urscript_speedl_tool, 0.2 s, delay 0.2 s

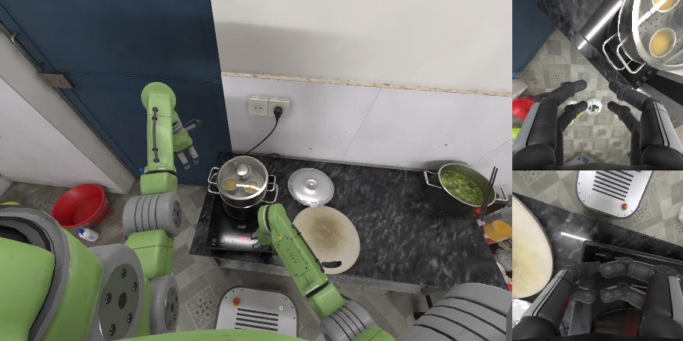R 49 839 229, 0 100 0, -98 0 -19, 0, tips 0 0 147, 18 11 108, -18 11 108, -18 -11 108. L -243 606 452, 5 100 -5, 63 -8 -78, 31, tips 18 24 147, 18 -24 147, -18 -23 146, -18 24 147. Base. Camera 1670, 0 83 56, 100 0 0

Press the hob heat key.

speedl(in_tool([0.001, 0.000, 0.007, 0.00, 0.00, 0.00]), a=5) # right
rq_move(255) # right
set_thumb([0.000, 0.000, 0.000]) # right
set_index([0.000, 0.000, 0.000]) # right
set_middle([0.000, 0.000, 0.000]) # right
set_ring([0.000, 0.000, 0.000]) # right
speedl(in_tool([0.001, 0.002, -0.001, 0.00, 0.00, 0.00]), a=5) # left
rq_move(191) # left
set_thumb([0.000, 0.000, 0.000]) # left
set_index([0.000, 0.000, 0.000]) # left
set_middle([0.000, 0.000, 0.000]) # left
set_ring([0.000, 0.000, 0.000]) # left
set_base([-0.001, -0.001, 0.00])
